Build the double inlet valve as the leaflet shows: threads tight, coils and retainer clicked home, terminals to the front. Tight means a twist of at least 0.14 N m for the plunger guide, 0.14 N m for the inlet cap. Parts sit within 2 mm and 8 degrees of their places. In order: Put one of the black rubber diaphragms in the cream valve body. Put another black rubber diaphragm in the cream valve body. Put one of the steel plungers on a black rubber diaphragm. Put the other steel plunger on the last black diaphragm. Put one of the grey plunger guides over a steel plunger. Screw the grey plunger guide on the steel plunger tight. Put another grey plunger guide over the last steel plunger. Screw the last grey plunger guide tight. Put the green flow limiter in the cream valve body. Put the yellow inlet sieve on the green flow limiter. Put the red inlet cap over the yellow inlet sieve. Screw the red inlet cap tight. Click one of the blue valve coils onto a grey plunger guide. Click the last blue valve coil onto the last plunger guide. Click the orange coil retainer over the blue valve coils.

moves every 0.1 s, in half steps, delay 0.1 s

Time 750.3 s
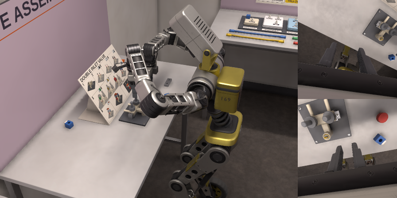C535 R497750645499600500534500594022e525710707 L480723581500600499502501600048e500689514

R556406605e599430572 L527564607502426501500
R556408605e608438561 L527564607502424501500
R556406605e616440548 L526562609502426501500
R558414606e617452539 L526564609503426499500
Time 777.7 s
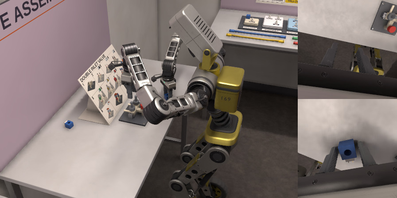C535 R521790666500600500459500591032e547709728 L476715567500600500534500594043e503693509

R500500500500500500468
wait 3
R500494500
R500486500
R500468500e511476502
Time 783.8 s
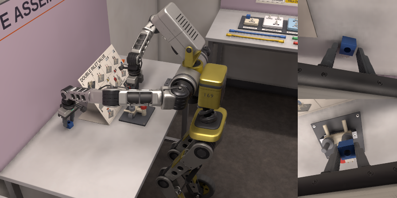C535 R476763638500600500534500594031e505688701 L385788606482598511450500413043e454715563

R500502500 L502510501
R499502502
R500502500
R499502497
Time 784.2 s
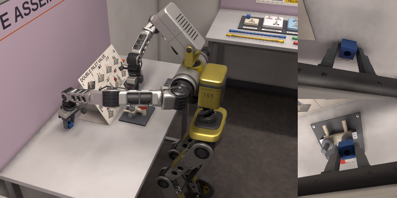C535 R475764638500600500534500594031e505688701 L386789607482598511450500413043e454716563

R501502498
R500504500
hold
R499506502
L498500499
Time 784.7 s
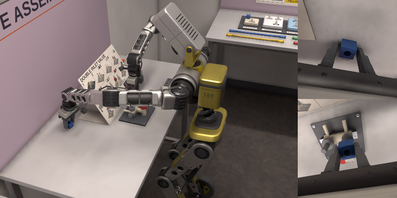C535 R476764638500600500534500594031e505688701 L386789607482598511450500413043e454716563

hold
R498498499500502500500
hold
R498500499500500500500
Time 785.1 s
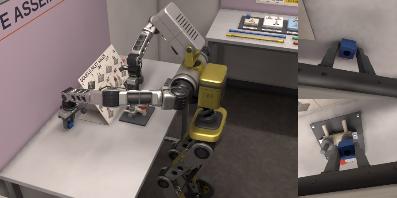C535 R476765638501600500534500594031e504689701 L385789606482598511450500413043e454716563

R500504500
R499510502
R500518500
R500522500
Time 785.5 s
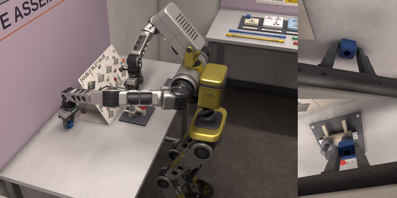C535 R476766638501600500534500594031e504689701 L385789606482598511450500413043e454716563

R500524500
R499522502
R499518502
R500512500
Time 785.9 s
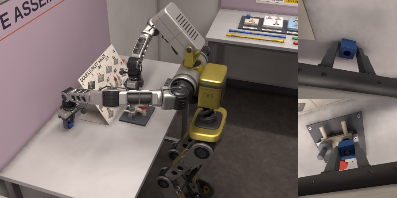C535 R476770638501600500534500594031e503692701 L385789606482598511450500413043e454716563

R500510500
R500508500
R500506500
R497508501
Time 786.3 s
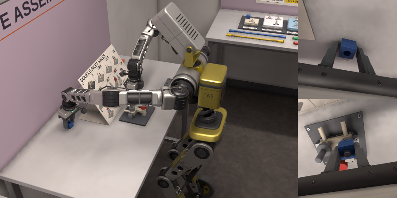C535 R476772638500600500534500594031e502692700 L386789606482598511450500413043e454716563

hold
hold
R497504501
R497502501
R497498501
R497496501
hold
R497494501
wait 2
R497498501501500498514 L500500500500498500460
R497500501501500498511 L500500500500498500460
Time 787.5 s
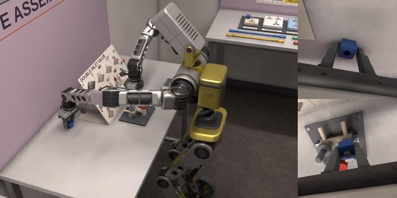C535 R476772638501600500534500594037e502693700 L386789606482598511451500413038e454716563

L499500502500500500462
R502498501 L500498500
R500486500 L504488498500504500500
R500468500e511480502 L511472493500510500500
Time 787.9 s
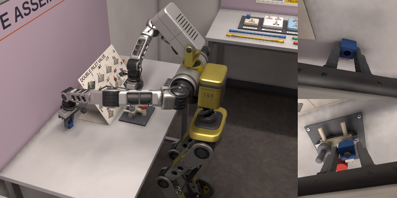C535 R475771638501600500534499594042e502692700 L386788606482598511450500414031e454715562

R498442508500506500500e521468508 L532446477500524500500
R496420519500516500500 L556424461500542500500
R494408538501536498500 L580408447500564500500
R490404559500556496500 L602404442499582497500
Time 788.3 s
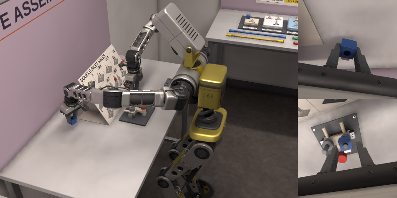C535 R475758641501600500543499590042e506687702 L394776600484598515431500428031e457708551

R489408582501576494500e554460541 L614410449499596497500e558470395
R486420599502592492500e557464541 L619424459499604497500e554484413
R483446608500602493500e553478543 L619450475499606497500e543498435
R479470611498604492500e548492545 L617476490499606497500e531506456
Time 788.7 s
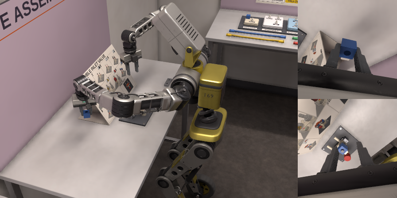C535 R471738663506600497592496540042e521678714 L422757590500598521400499502031e471701525

R478488612497604494500e541502541 L613490506499606497500e517506475
R477496610497606494500e539506537 L609496520499606497500e504502493
R475500609494606494500e535508535 L602498539501604498500e489494514
R474500610495604497500e533508531 L597500555501604498500e475486539
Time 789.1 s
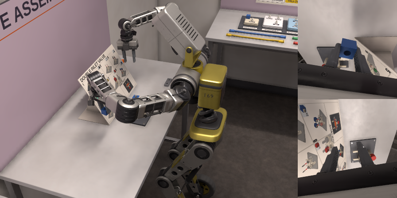C535 R466736687506599488592490462042e529679722 L446756594515598515431500572031e472702523

R473502612494604499500e529522538 L592500573499606497500e461480565
R472502611494604499500e524536542 L585498585499604497500e454476589
R473502612493606500500e523534537 L574498590500594500500e456478602
R475502613494606503500e523532532 L562502588500580500500e463484606
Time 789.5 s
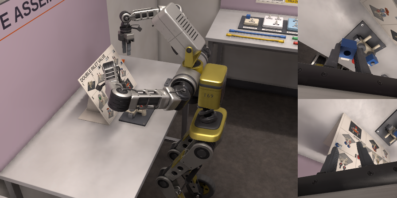C535 R461737709497598482546486412042e533683729 L462755609521598501492501600031e465698535

R475506613495606504500e518526525 L547512574501560498500e474494591
R471516615495606504500e511530521 L530522555501540498500
R471538615496604507500 L513524529503520499500
R473558616498604508500e500538519 L503520511
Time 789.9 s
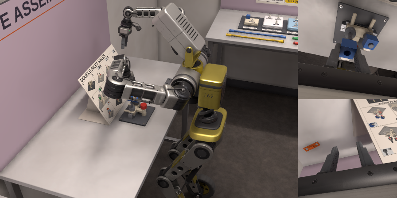C535 R455739734480597487468481407042e537690734 L471759624520598492533501594031e459696555

R475576617500606507500e494542515 L499510502500500500500
R476586618500606507500e482548510
R478590615502600508500e469548501 L500500500500500500500
R482590605505592508500e457550491
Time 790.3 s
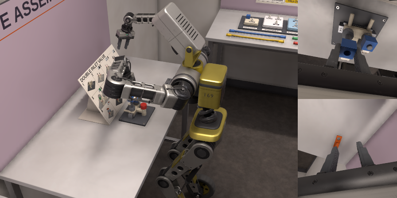C535 R450756760472596506412477458042e535699738 L471761624520598493534500594031e458697557

R483588583506574506500e452556488
R488586563504554505500
R492576537502532504500
R495562516502514501500
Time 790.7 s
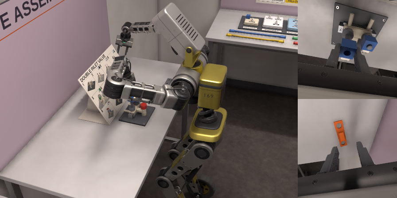C535 R447775778476595522403474505042e526711735 L471761624520598493534500594031e458697557

R496542500
R499524497
R499512497500500500500
hold
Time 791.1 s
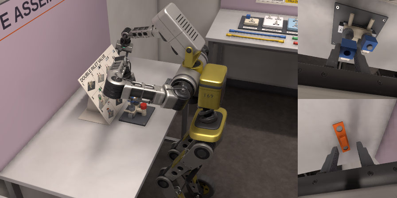C535 R447783778477595523404474508042e523717734 L471761624520598493534500594031e458697557

R498500499
hold
R500500500500500500489 L500500500
R499506497 L499504497
R499512497 L499508497
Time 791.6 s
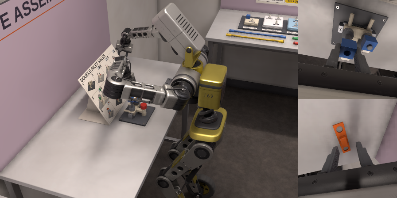C535 R447784778477595523404474509031e522717734 L471761624520598493534500594031e458697557

R499520497502500501500 L499508497
R498524499
R500520500 L500504500
R500512500
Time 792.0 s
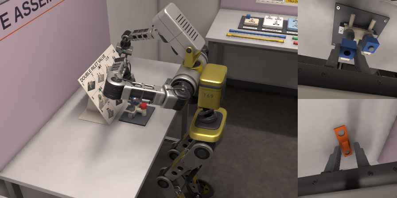C535 R446788778476594523404474508031e522719734 L471762624520598493534500594031e458698556

R500506500 L500502500
hold
L500502500
hold
L500504500
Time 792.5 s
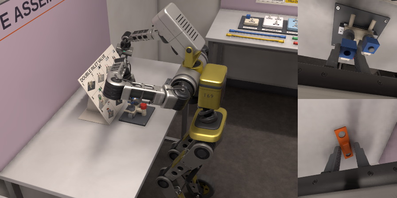C535 R446789778476594523404474508031e522720734 L471763624520598493534500594031e458698556

L500504500
L500504500
hold
L500502500
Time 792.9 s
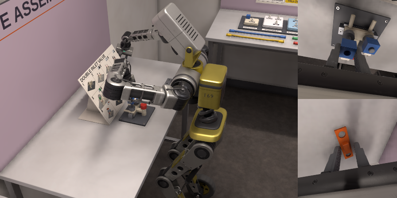C535 R446789778476594523404474508031e522720734 L471764624520598493534500594031e458699556

hold
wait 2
L500504500
L500508500498500499500
L500516500
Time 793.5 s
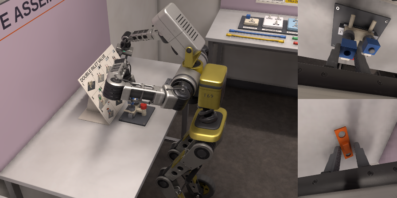C535 R446789778476594523404474508031e522720734 L471764624520598493534500594031e458699556

L500522500
L500524500
L500522500
L500518500
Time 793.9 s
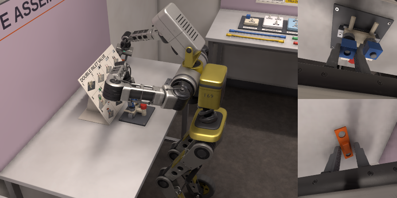C535 R446789778476594523404474508031e522720734 L471769624520598492534501594031e457702557

L500514500
L500510500
L500508500
hold
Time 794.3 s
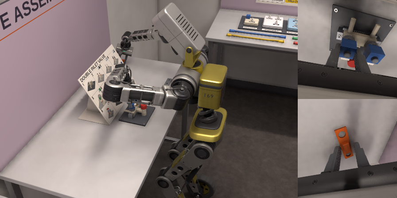C535 R447789778476594523404474508031e522720734 L471771624520598492534500594031e457703558

L500510500500500500500
hold
hold
L500506500
L500504500
L500500500
L500496500
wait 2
R500498500500500500469 L500498500500500500515
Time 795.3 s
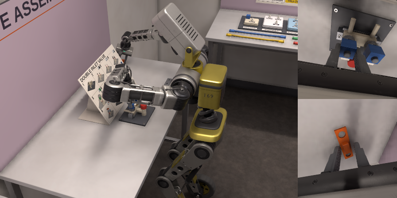C535 R446789778476594523404474508031e522720734 L471771624520598492534500594031e457703557

L500502500500500500511
R500500500
R500502500 L498500499
R502492497500498500500 L497486501
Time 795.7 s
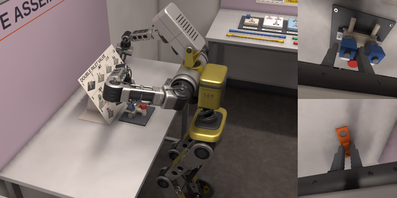C535 R447788778476594524404474508014e522719734 L471772624520598492534500594042e457703557

R504476489500494500500 L498468496e506480494
R516448470499482497500 L496446484e513470478
R528422449499470497500 L492426467501500503500e520466458
R537408422500456496500 L485412442502500508500e528468433
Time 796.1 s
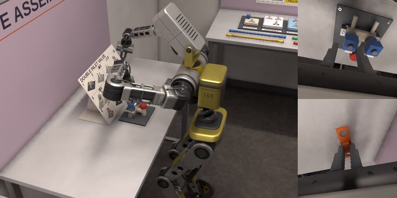C535 R450778771474594520403475496013e531711738 L470760620519598493534500594042e459697552

R544402398500442493500 L480404421503500511500e539472411
R547400381500434493500 L473404400503502511500e551484398
R547402377501430494500 L471404388505502512500e559496393
R545404376502428492500 L470404382505500512500e561506401
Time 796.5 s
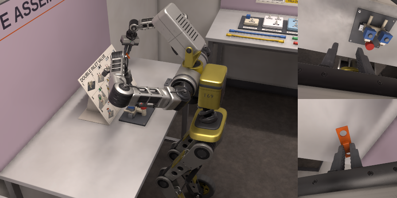C535 R460757747471595509415479451013e547700742 L465739600510599497534500594042e470694531

R540412373502426492500 L469406387504500514500e558510418
R536436373504426493500 L472412402503500511500e547510444
R533460373503428495500 L477420421502500508500e534502467
R531480372505428496500 L483440446499500506500e527488481
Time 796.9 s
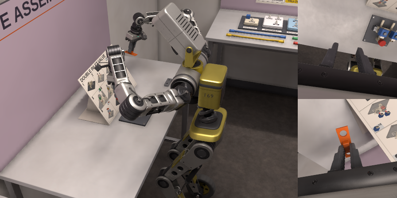C535 R467743723473596499447484417013e552695742 L460722580503600500534499594042e479695518

R527492372505426496500 L489464468500500504500e525480489
R522500372506426497500 L495484485499500502500e515486495
R518502371505428499500
R512500370504428500500 L497500501
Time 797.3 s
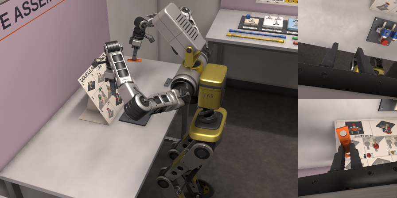C535 R473741692479597490504490401013e545690738 L458715574500600500534500594042e484693515

R509500371504428500500
R506500369504428500500
R504502368503428502500e422480443
R498512369504428505500e420486434
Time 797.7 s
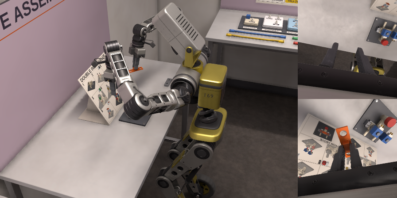C535 R475741664486598484556495417013e529686728 L458715574500600500534500594042e484693516

R495526371504430505500e414498429
R491548381502436504500e416516430
R489566396500444504500e423530434
R492568423500458504500
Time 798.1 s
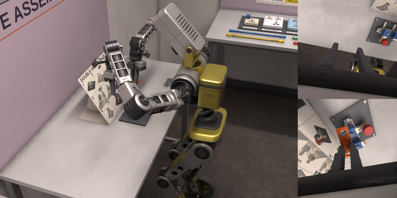C535 R474749640491598482586498449013e515687716 L458715574500600500534500594042e484693516

R493560449501472503500
R495544474499486502500
R498526492
R500512500
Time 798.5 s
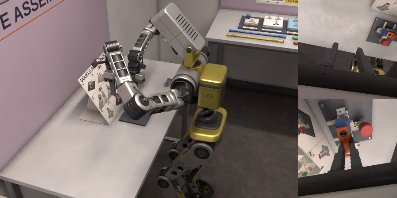C535 R473760630493598480594500466013e505693707 L457715574500600500534500594042e484693515

R500504500500500500500
R500500500
hold
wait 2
R499500502500498500500
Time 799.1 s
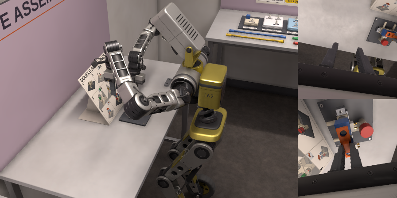C535 R473761630493598480594500466013e505694707 L458715574500600500534500594042e484693515

hold
R500502500
R500504500
R502504501
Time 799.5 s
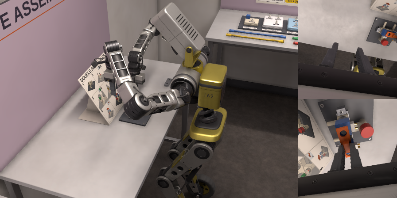C535 R473761631493598480594500467013e505694707 L458715574500600500534500594042e484693515

R500502500
R498502499
hold
R501502498
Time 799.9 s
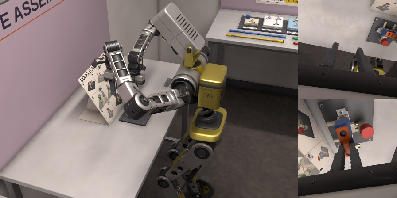C535 R473762631493598480594500467013e505694707 L458715574500600500534500594042e484693515

R501504498
R502504501
hold
R500502500499500502500
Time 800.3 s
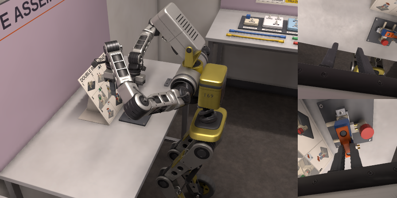C535 R473763631493598480594500467013e505695707 L458715574500600500534500594042e484693515

R498502499
hold
hold
R500504500
R499506502503500499500
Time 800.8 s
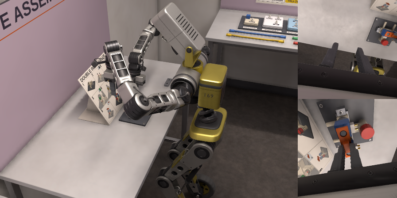C535 R473763630493598480594500467013e505695707 L458715574500600500534500594042e484693515

R499508502
R500508500
R500508500
hold
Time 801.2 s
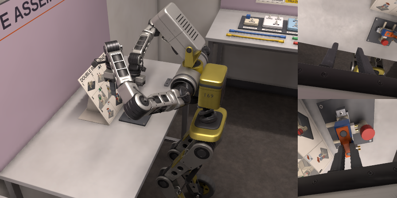C535 R473764631493598481594500467013e504695706 L458714574500600500534500594042e484693515

hold
hold
R500504500
R500500500
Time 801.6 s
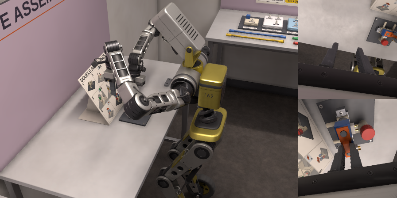C535 R473764630493598480594500466013e504695706 L458715574500600500534500594042e484693515

R500498500
R500494500
hold
hold
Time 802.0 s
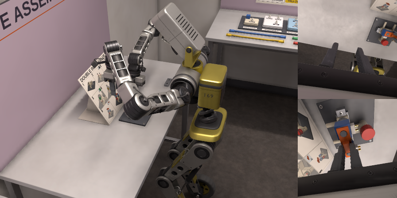C535 R473764630494598481594500466013e504695706 L457715574500600500534500594042e484693515

R500496500499500502515
R500498500499500502511
R502500501
hold
hold
